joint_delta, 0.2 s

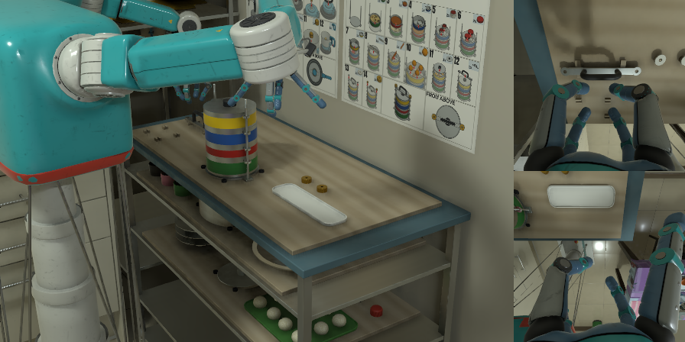R joints 75 86 -59 123 -76 93 15, 366 -334 290, 0 0 -100, -77 -64 0, 31, tips 0 -22 123, 96 0 109, 0 22 123, -90 0 114. L joints 80 50 -91 64 -80 71 -22, 571 327 115, 0 1 -100, 64 -77 -1, 42, tips 0 28 123, 28 0 123, 0 -27 123, -28 0 123. Torso joints 510. Base. Camera -492 -1446 750, 54 74 -39, 80 -60 -2

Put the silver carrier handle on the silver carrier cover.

R500500500499500500500501t500501500i499500501m500501501r496500497 L488471499454496492488501t500500500i499500500m500500500r500500500
